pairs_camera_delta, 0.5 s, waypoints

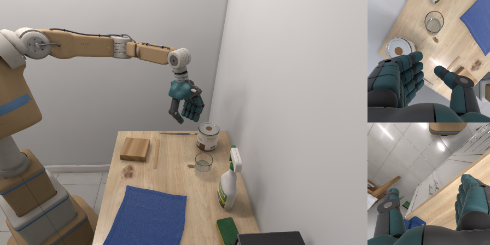R -421 459 429, -6 77 63, 65 -45 61, 156, tips 0 -96 181, 43 93 184, 14 93 184, -14 93 184, -43 93 184. L 7 -28 1032, 9 87 48, -76 38 -53, 28, tips 0 28 180, 43 -26 183, 14 -26 183, -14 -26 183, -43 -26 183. Camera 1757, 6 -77 -63

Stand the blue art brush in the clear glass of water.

R: position x=+0 y=+0 z=+0 rotation rx=+0.0 ry=+0.1 rz=-0.1 | L: position x=-14 y=-25 z=+60 rotation rx=+2.7 ry=-32.5 rz=-11.7 grip=+1 thumb thumb_x=+0 thumb_y=+0 thumb_z=+0 index index_x=+0 index_y=+0 index_z=+0 middle middle_x=+0 middle_y=+0 middle_z=+0 ring ring_x=+0 ring_y=+0 ring_z=+0 little little_x=+0 little_y=+0 little_z=+0
